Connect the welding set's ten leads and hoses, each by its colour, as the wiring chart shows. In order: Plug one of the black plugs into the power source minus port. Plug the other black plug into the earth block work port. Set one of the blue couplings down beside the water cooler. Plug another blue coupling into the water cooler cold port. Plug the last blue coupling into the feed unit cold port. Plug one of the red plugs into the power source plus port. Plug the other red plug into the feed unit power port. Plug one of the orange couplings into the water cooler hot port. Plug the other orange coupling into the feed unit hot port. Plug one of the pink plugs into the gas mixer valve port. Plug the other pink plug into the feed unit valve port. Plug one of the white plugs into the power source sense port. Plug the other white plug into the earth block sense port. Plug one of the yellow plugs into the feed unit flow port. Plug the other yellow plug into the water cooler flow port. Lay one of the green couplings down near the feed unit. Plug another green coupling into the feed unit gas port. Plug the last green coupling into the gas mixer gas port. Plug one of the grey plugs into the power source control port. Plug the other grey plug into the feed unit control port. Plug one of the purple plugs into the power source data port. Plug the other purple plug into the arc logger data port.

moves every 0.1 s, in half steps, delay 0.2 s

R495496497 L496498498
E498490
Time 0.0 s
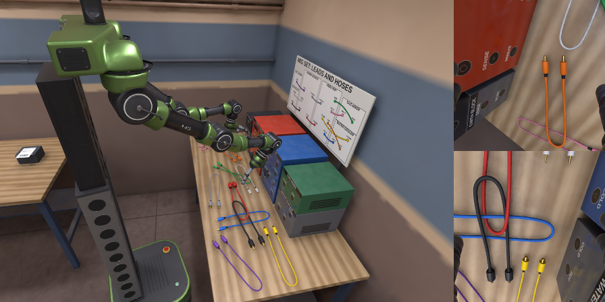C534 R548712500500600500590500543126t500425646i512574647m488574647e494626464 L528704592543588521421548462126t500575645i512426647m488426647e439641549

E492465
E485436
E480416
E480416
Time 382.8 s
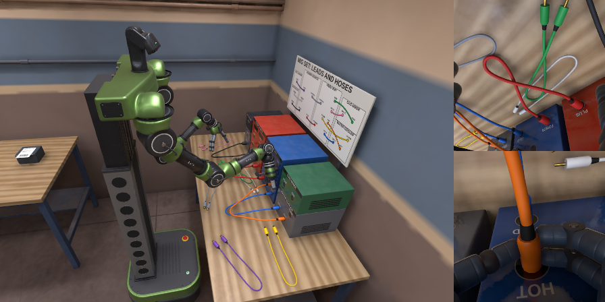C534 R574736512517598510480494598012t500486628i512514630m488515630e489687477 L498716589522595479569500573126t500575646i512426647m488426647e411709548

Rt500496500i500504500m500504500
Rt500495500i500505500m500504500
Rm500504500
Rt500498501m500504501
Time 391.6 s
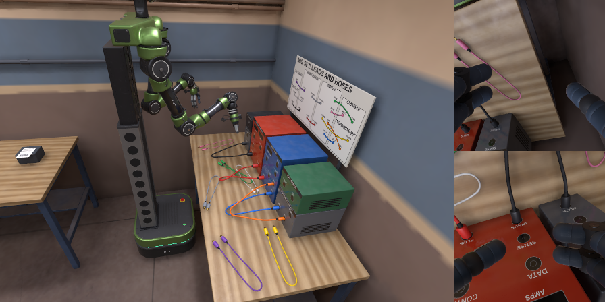C534 R523701608524593529493472596040t500471630i512528631m488528631e442668559 L451695705520598495524500597071t500544644i512457645m488457645e379669631

R416580504510544492500
R420576506510544493500
R424572508510544493500
R428568510510544495500
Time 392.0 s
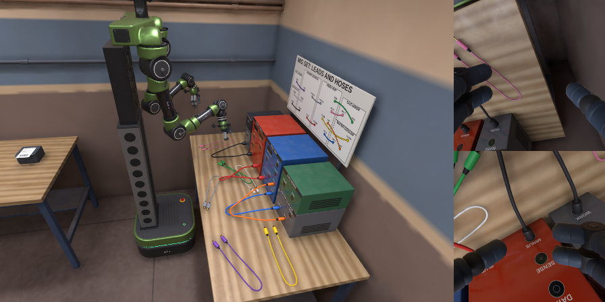C534 R510714609535590526514467593038t500472630i512527631m488527631e430671552 L451695705520598495524500597071t500544644i512457645m488457645e379669631

R430564510508542496500
R430562510508542496500
R431560512508542496500t500501500m500499500
R433558513506544496500i500499500
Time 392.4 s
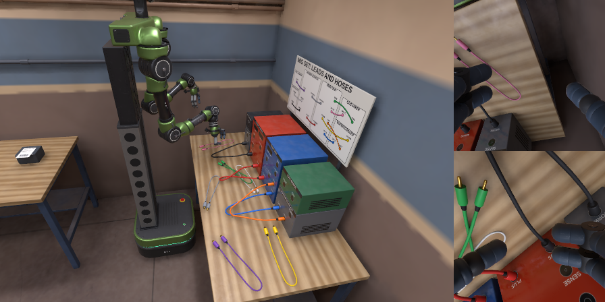C534 R499725610544588520535463586038t500472630i512527631m488527631e425672548 L451695705520598495524500597071t500544644i512457645m488457645e380669631

R437554515506544498500
R443546519504544498500
R447540521502542500500
R451532525498542502500
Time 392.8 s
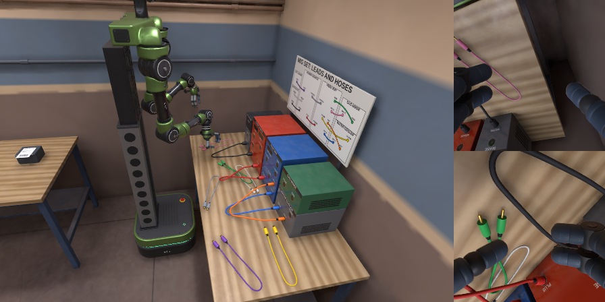C534 R489734613550586512554459574036t500473630i512526630m488526631e423672548 L451695705520598495524500597071t500544644i512457645m488457645e380669631

R455526528496542504500
R459520530496542506500
R462516532496542506500
R463514530496542508500
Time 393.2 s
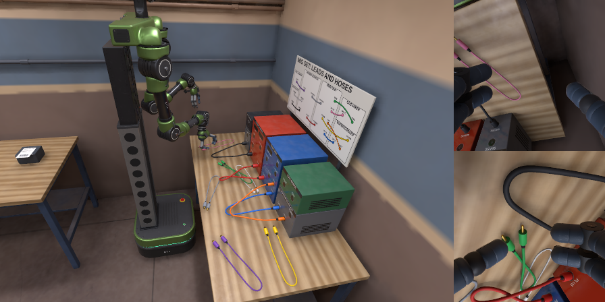C534 R482739617550587499570461560036t500473630i512526630m488526631e425672553 L451695705520598495524500597071t500544644i512457645m488457645e379669631

R463514530496542508500
R465514530499540510500
R466516532499540510500
R466514532499542510500
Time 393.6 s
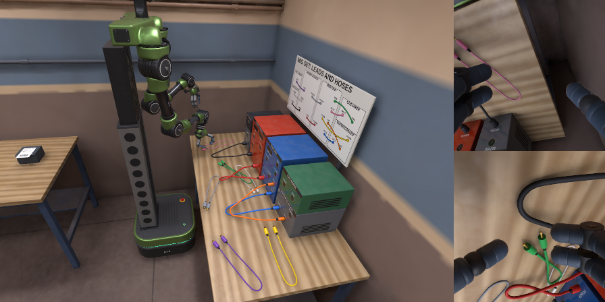C534 R476741622545588486583465542036t500473630i512526630m488526631e428670561 L451695705520598495524500597071t500544644i512457645m488457645e379669631

R466514532499542510500
R470514532501542510500
R472512531503540512500
R478510531503540512500
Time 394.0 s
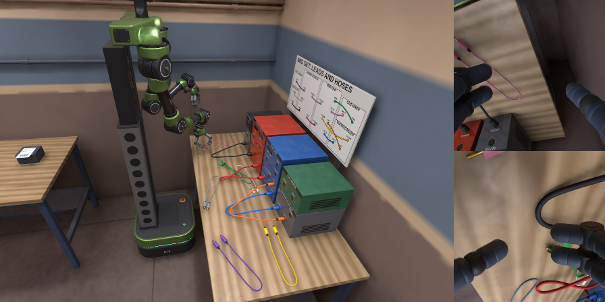C534 R471744627535590475593470522036t500473630i512526630m488526631e432668568 L451695705520598495524500597071t500544644i512457645m488457645e379669631

R482510531503540512500
R486510533503542512500
R490508535505542512500
R492508534505542512500
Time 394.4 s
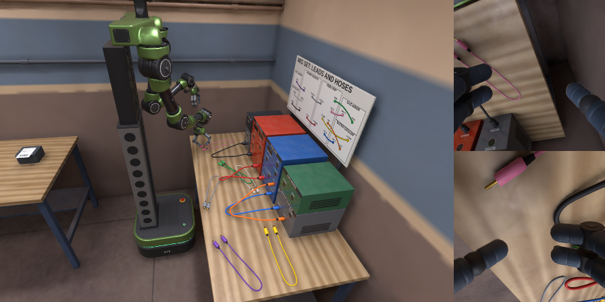C534 R467746632523592469597476501036t500473630i512526630m488526631e435665575 L451695705520598495524500597071t500544644i512457645m488457645e379669631

R494508532507540512500
R494508532507540512500
R494508532509542512500
R494506532509542512500
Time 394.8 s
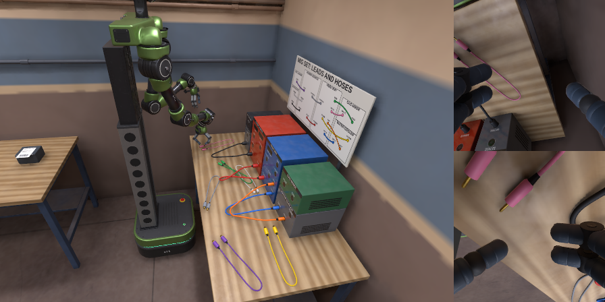C534 R466748638510594468596482478036t500473630i512526630m488526631e439662580 L451695705520598495524500597071t500544644i512457645m488457645e379669631

R494506534511542511500
R496506532510540509500
R495508528510542507500
R495510526510542505500
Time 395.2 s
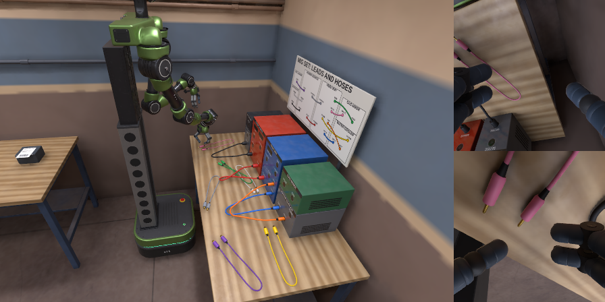C534 R465749643497596472589489456036t500473630i512526630m488526631e442660582 L451695705520598495524500597071t500544644i512457645m488457645e379669631

R495510524510542505500
R495512520510542503500
R497512518510542501500
R497514514508542500500
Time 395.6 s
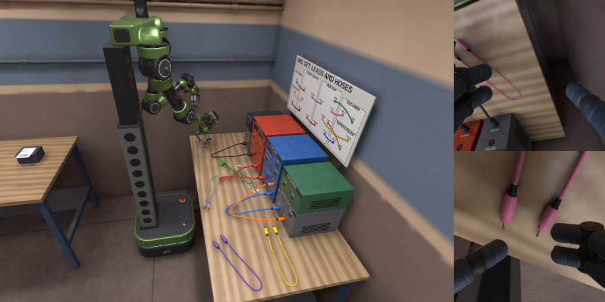C534 R464751648488597478576495436036t500473630i512526630m488526631e443661581 L451695705520598495524500597071t500544644i512457645m488457645e379669631

R497514512508542498500
R497512510508540498500
R496510508508536498500
R498508506508528496500
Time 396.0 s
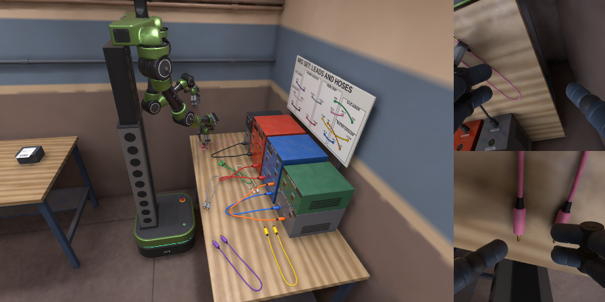C534 R464753651484598485560497420036t500473630i512526630m488526631e441663578 L451695705520598495524500597071t500544644i512457645m488457645e379669631

R498506504508520496500
hold
hold
hold
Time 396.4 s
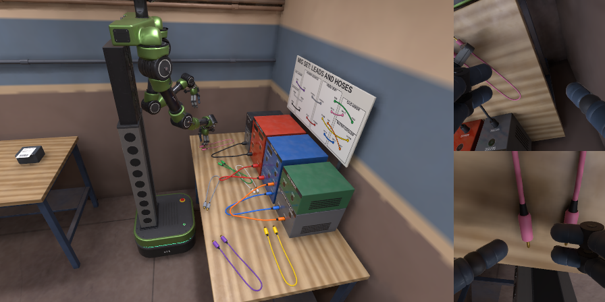C534 R464754652485598491548500413036t500473630i512526630m488526631e439665574 L451695705520598495524500597071t500544644i512457645m488457645e379669631

hold
Rt500501500m500499500
R498502498t500503499i500498500m500497499
R498508498502500498500t500503500i500497500
R498510498502498496500t500503499
R496512498t500503500i500497500m500497500
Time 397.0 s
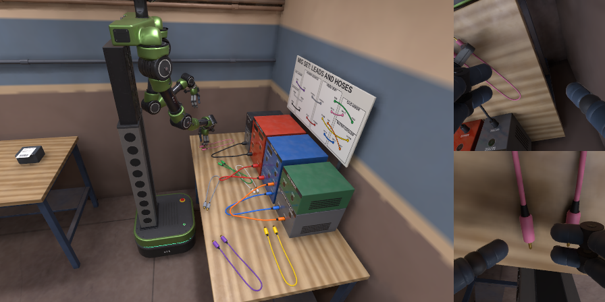C534 R464755652485598492548500412034t500474629i512525630m488525631e439665574 L451695705520598495524500597071t500544644i512457645m488457645e379669631

R494512498502498496500t500502499m500498500
R494514498504498496500t500506498i500496499m500496499
R494514498504500494500t500501500i500499500m500499500
R496514498t500504499i500497499m500497499
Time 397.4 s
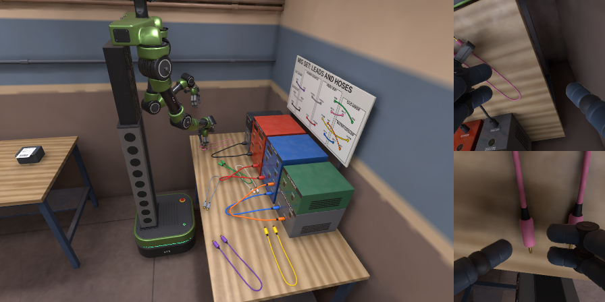C534 R463757652487599492549500413028t500477629i512522630m488522630e438665574 L451695705520598495524500597071t500544644i512457645m488457645e379669631

R496512498502500496500t500499501i500499500m500500501
R498512498t500503499i500497499m500497499
R498512498t500500501i500500501m500500501
R500512498t500503500i500498500m500498500
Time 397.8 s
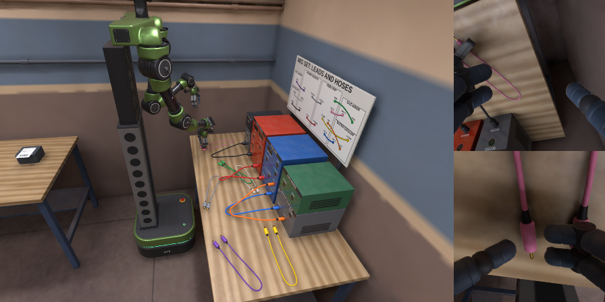C534 R463759652489599494549500413023t500480628i512520630m488520630e438665574 L451695705520598495524500597071t500544644i512457645m488457645e379669631

R500512498t500498502i500500501m500501501
R500512498
R498510498t500498501
R498508498
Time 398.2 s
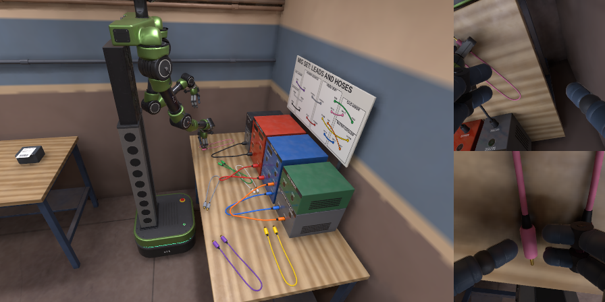C534 R463761652490599494549500413021t500481629i512519630m488519630e439665575 L451695705520598495524500597071t500544644i512457645m488457645e379669631

R498506498
hold
R498504498i500501500
R500506498
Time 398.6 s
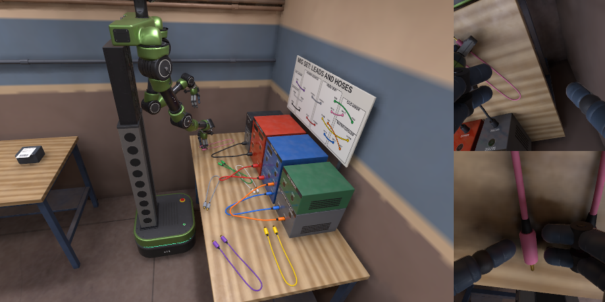C534 R463763652490599494549500413022t500480630i512519630m488520631e439664576 L451695705520598495524500597071t500544644i512457645m488457645e379669631

R500504498
R500498498
Rt500499501
hold
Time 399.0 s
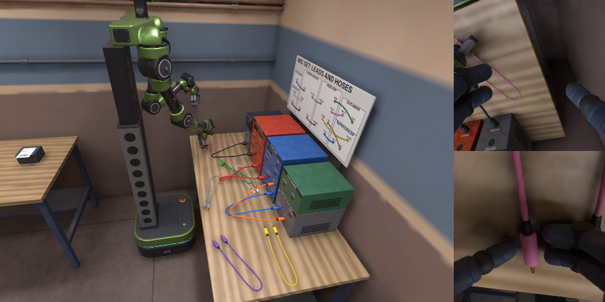C534 R463763652490599494549500413022t500480629i512519630m488520631e439664576 L451695705520598495524500597071t500544644i512457645m488457645e379669631

hold
Rt500499500
hold
hold
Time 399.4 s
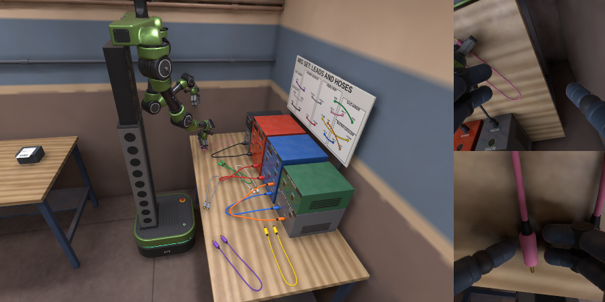C534 R463763652490599494549500413023t500480629i512519630m488520631e439664576 L451695705520598495524500597071t500544644i512457645m488457645e379669631

R498500498502500498500t500503499i500499499m500498499
R498502498504500496500t500505498i500497499m500497499
Rt500506498i500496499m500496499
R500500498502498496500t500505498m500496499
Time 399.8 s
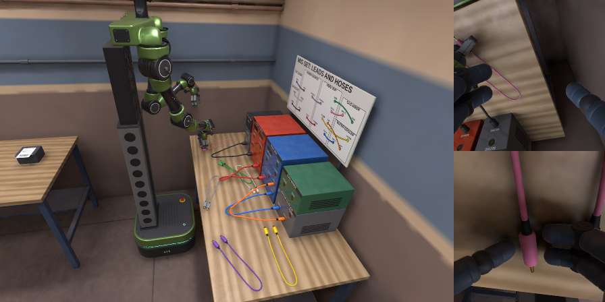C534 R463763652490599494549500413022t500480629i512519630m488519630e439664575 L451695705520598495524500597071t500544644i512457645m488457645e379669631

Rt500504499i500497499
Rt500502502i500497501m500496501
Rt500502502i500497501
Rt500497502i500497501m500496501
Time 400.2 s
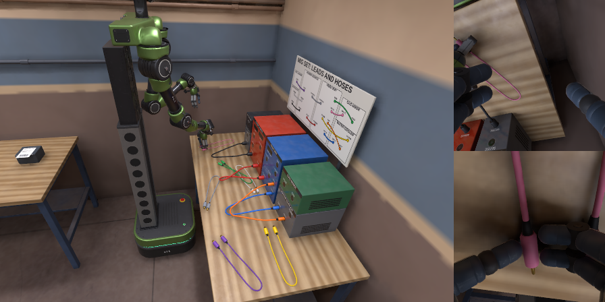C534 R463764652492600495550500413012t500486627i512515629m488515629e438665575 L451695705520598495524500597071t500544644i512457645m488457645e379669631

R498500496i500496501m500502500
Rt500501500i500500499m500499500
Rt500505498i500500499m500499499
Rt500507497i500499499m500496498
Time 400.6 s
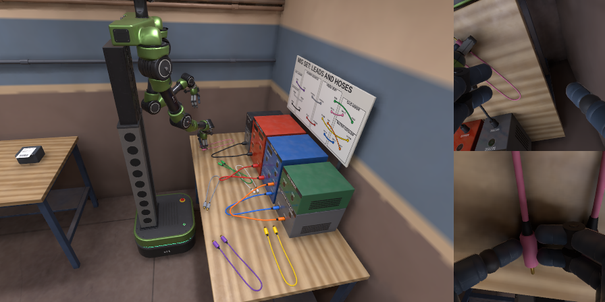C534 R463763652492600495550500413011t500485629i512512630m488514630e438665575 L451695705520598495524500597071t500544644i512457645m488457645e379669631

Ri500498499
Ri500497499m500496498
hold
hold
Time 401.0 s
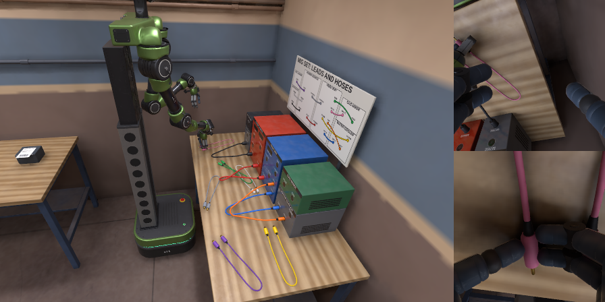C534 R463764652492600495550500413009t500488628i512514630m488513630e438665574 L451695705520598495524500597071t500544644i512457645m488457645e379669631

R498494496500498500500
R498486494498494500500
R496472492496486502500
R495460488496480504500
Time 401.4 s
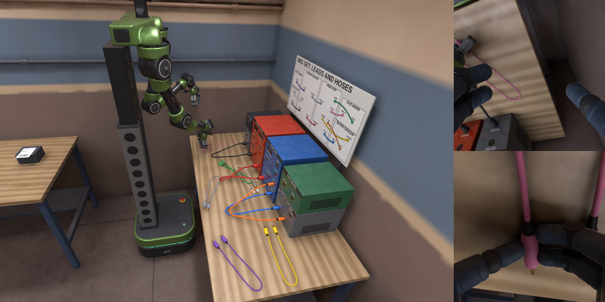C534 R463763651492600495551499414009t500488628i512513630m488513630e438665574 L451695705520598495524500597071t500544644i512457645m488457645e379669631

R493456484494472504500
R493456480494468504500
R495462476494464504500
R495470474496462502500
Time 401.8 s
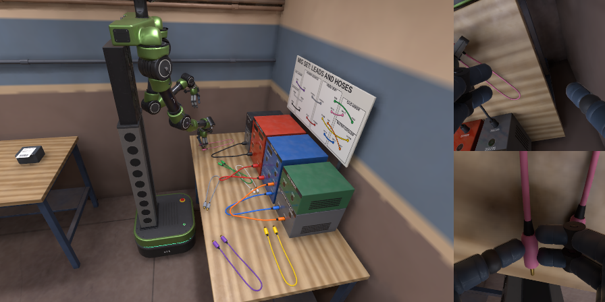C534 R462757650491599491562498421009t500488628i512514630m488513630e437666573 L451695705520598495524500597071t500544644i512457645m488457645e379669631

R497476474496460502500
R497482472496460500500
R499484472496460500500
R499486472496462500500
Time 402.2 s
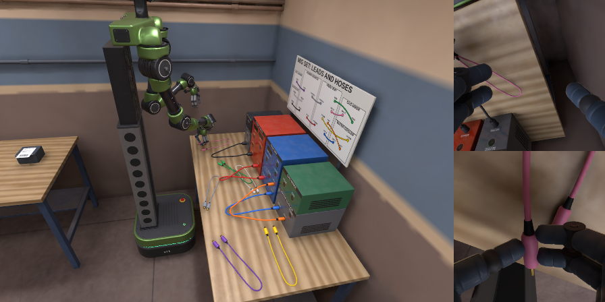C534 R461753646493599487577498436009t500488628i512514630m488513630e437666572 L451695705520598495524500597071t500544644i512457645m488457645e379669631

R499486472496462498500t500504499i500496498
R499486472496460498500
R498488470496460498500
R500488470496460498500
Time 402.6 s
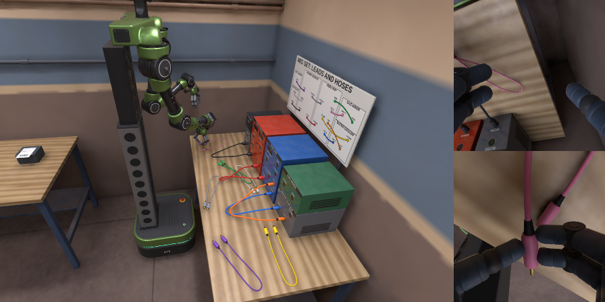C534 R462750641496599484589496455008t500488629i512513630m488513630e437666572 L451695705520598495524500597071t500544644i512457645m488457645e379669631

R502488468496462496500
R504488466496462494500
R504490464496462492500
R506490464495462490500
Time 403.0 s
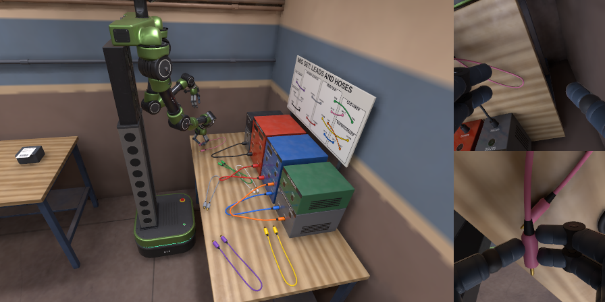C534 R462749636502598482597494475008t500488629i512513630m488513630e436666571 L451695705520598495524500597071t500544644i512457645m488457645e379669631

R508490462495462488500
R508490460495462488500
R510492459495462486500
R512492459497464486500
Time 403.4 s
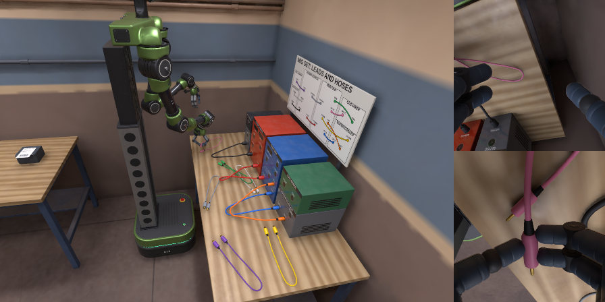C534 R464747631512598482599488496008t500488629i512513630m488513630e434668568 L451695705520598495524500597071t500544644i512457645m488457645e379669631

R512492459497464486500
R514490461499464486500
R514490463499464486500
R516490463501464484500
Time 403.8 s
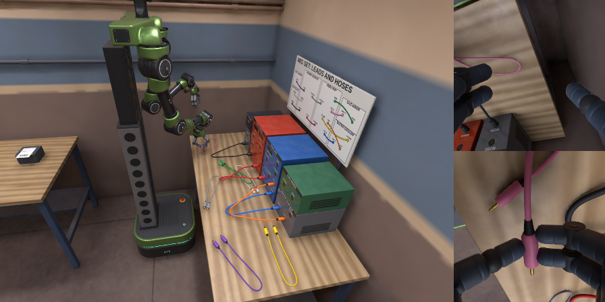C534 R466746624522596484597480516008t500488629i512513630m488513630e430670562 L451695705520598495524500597071t500544644i512457645m488457645e380669631

R518490465501464484500
R520490465501464484500
R522488467503464484500
R524488467503466484500
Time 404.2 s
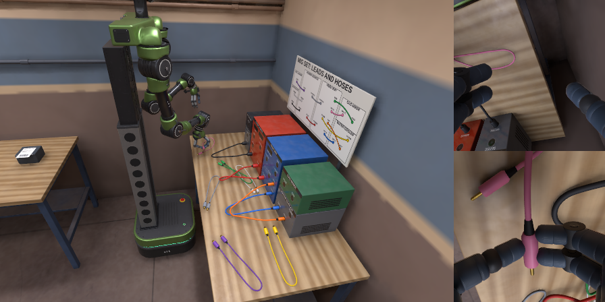C534 R470745619533594490589472535008t500488629i512513630m488513630e427671556 L451695705520598495524500597071t500544644i512457645m488457645e380669631

R524488467503466484500
R526488469503464486500
R528484469501464488500
R531482470501464490500
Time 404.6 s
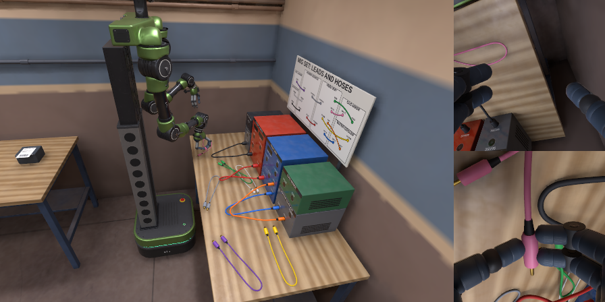C534 R474743614542591500578464551008t500488629i512513630m488513630e423672549 L451695705520598495524500597071t500544644i512457645m488457645e380669631

R533478474499466490500
R533478476496466492500
R535474478494466492500
R535476480494468494500
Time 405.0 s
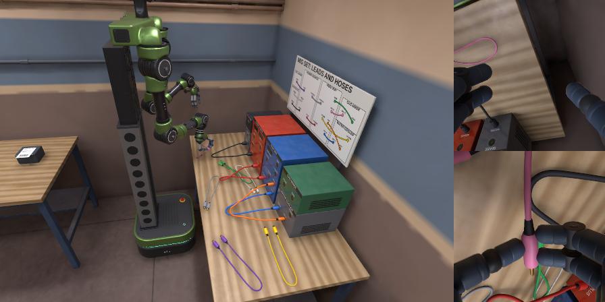C534 R480740611545589508565461565008t500488629i512513630m488513630e421673545 L451695705520598495524500597071t500544644i512457645m488457645e380669631

R525480485494476494500t500504497i500495497m500497499
hold
R504494496498494498500
hold
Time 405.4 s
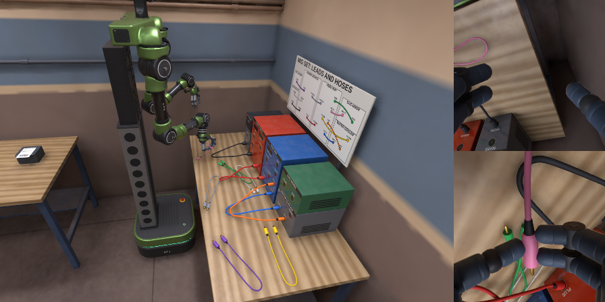C534 R484737608546588512554461575008t500488628i512513630m488513630e420673543 L451695705520598495524500597071t500544644i512457645m488457645e379669631

hold
hold
hold
R512488495498490496500
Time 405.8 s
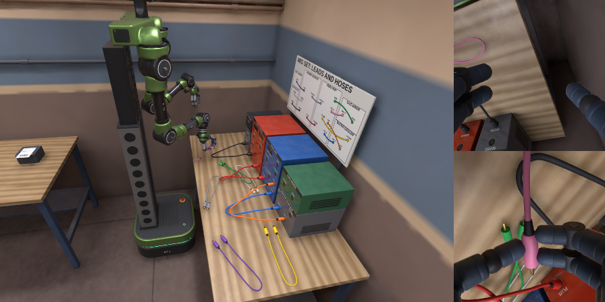C534 R484736608546588512553462576008t500488628i512513630m488513630e420673543 L451695705520598495524500597071t500544644i512457645m488457645e379669631

R524476491494482494500
R533464486491474490500
R539458486489472489500
R541452488487474487500
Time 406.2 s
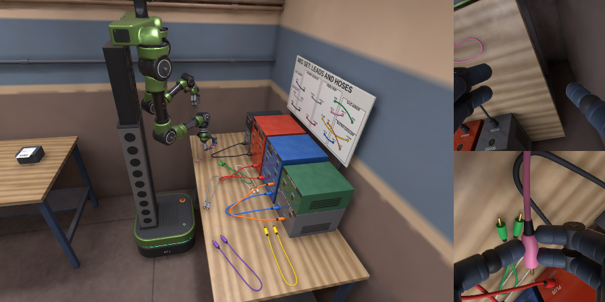C534 R487734607547587514546462580008t500488628i512513630m488513630e420673543 L451695705520598495524500597071t500544644i512457645m488457645e379669631

R542448490487476485500
R540442490487476483500
R540440490485478481500
R540436490485480479500
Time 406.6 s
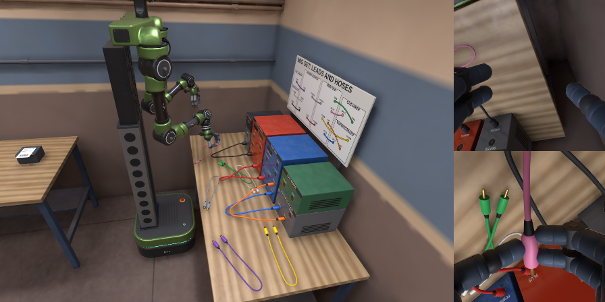C534 R494726606552584515531465588008t500488628i512513630m488513630e420673543 L451695705520598495524500597071t500544644i512457645m488457645e379669631

R540432492485480477500
R540424494485482475500
R538416496485484473500
R536408498484488471500
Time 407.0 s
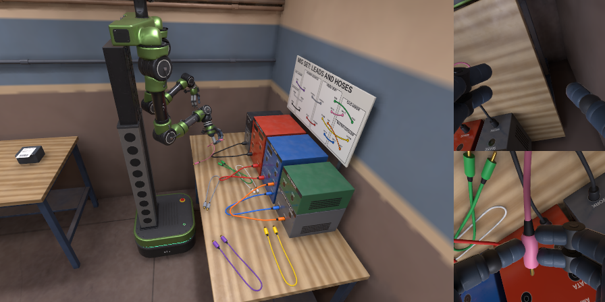C534 R501715604560579515516469594008t500488628i512513630m488513630e420673543 L451695705520598495524500597071t500544644i512457645m488457645e379669631

R534402500484490471500
R532400502482492471500
R532398502482492471500
R530398502484492471500
